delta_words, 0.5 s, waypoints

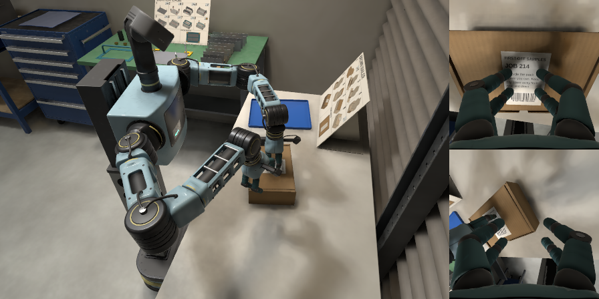R 78 706 635, 25 93 27, -56 37 -74, 60, tips 18 -38 131, 19 38 131, -19 38 131, -19 -38 131. L 138 794 790, 0 100 0, -8 0 -100, 36, tips 19 26 131, 19 -26 131, -19 -26 131, -19 26 131. Base. Camera 1687, -4 67 74, 100 6 0

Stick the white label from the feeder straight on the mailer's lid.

R right 17 up 15 near 59 tipaway 1 ccw 33 tipleft 2t500500500i500500499m500501500r500500500 L left 4 up 6 tipaway 0 open 1t500500501i500500500m500499500r500500500 B500500500
